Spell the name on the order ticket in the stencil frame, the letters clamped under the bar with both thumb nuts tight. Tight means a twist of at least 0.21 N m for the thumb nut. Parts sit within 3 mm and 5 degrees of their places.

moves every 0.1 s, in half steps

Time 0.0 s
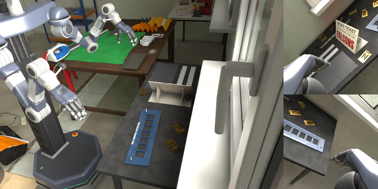C535 R410655445500600500589500454096t515488623i521606624m504606625r487607622l472604602e354670471 L461644604500600500411500546096t515512623i521394624m504394625r487393622l472396602e394652632

R498500500 L498498500
R498494500 L498492500
R498480498e502482500 L496480498e502482500
R498464498e500464500 L496464498e500466500
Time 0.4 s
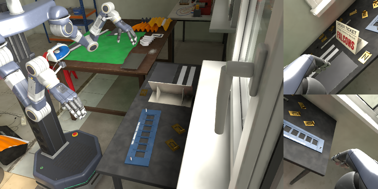C535 R410651445500600500589500454096t515488623i521606624m504606625r487607622l472604602e355669470 L461641604500600500411500546096t515512623i521394624m504394625r487393622l472396602e395651632

R496452500e502456498 L496452500e502454502
R496452500e506456496 L496450500e504454502
R498456498e504458498 L498454500e504458500
R498462498e498462502 L500462498e500462498
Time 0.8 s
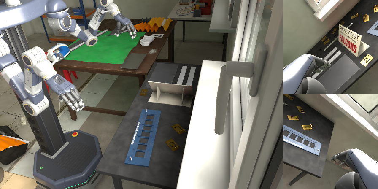C535 R410641445500600500589500454096t515488623i521606624m504606625r487607622l472604602e355659470 L461631604500600500411500546096t515512623i521394624m504394625r487393622l472396602e395641632

R496474500e488470506 L498474498e494470494
hold
hold
hold
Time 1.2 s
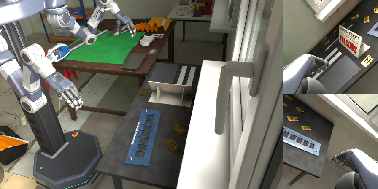C535 R409639445500600500589500454096t515488623i521606624m504606625r487607622l472604602e354655471 L461629604500600500411500546096t515512623i521394624m504394625r487393622l472396602e394637632

hold
hold
B501501500
B505505498
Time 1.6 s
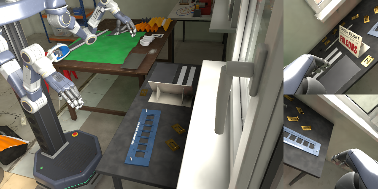C535 R410639445500600500589500454096t515488623i521606624m504606625r487607622l472604602e354655471 L461628604500600500411500546096t515512623i521394624m504394625r487393622l472396602e394637632

B512510494
B519516490
R506502500 B526522488
B532528485
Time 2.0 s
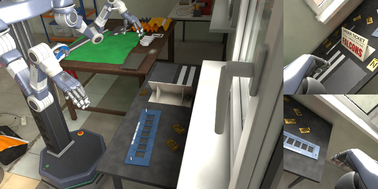C535 R418639445500600500587500451096t515488623i521606624m504606625r487607622l472604602e362655472 L475628602500600500413500549096t515512623i521394624m504394625r487393622l472396602e407637632

B537533482
B542536480
B546539479
B549541477
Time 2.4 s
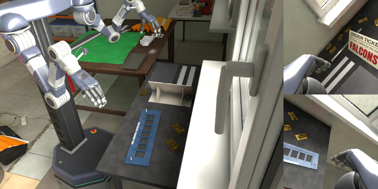C535 R437639445500600500584500446096t515488623i521606624m504606625r487607622l472604602e382655476 L504628599500600500416500555096t515512623i521394624m504394625r487393622l472396602e436637633

B551543476
B551543475
B551543475
B550543476
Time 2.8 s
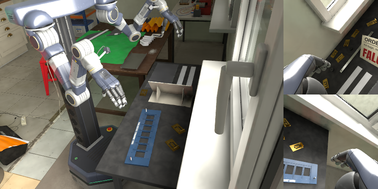C535 R456639444500600500580500440096t515488623i521606624m504606625r487607622l472604602e405655478 L533629592500600500420500560096t515512623i521394624m504394625r487393622l472396602e471637631

B548541478
B545538479
B542535480
B537532482
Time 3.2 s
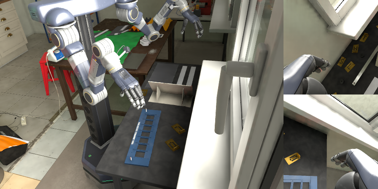C535 R478639441500600500576500434096t515488623i521606624m504606625r487607622l472604602e427655479 L565629583500600500425500566096t515512623i521394624m504394625r487393622l472396602e503637627

B531527485
B524521488
B518515492
B511510495
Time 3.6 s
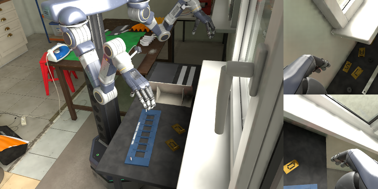C535 R487639439500600500573500432096t515488623i521606624m504606625r487607622l472604602e439655479 L579629579500600500427500568096t515512623i521394624m504394625r487393622l472396602e521637623

hold
hold
hold
hold
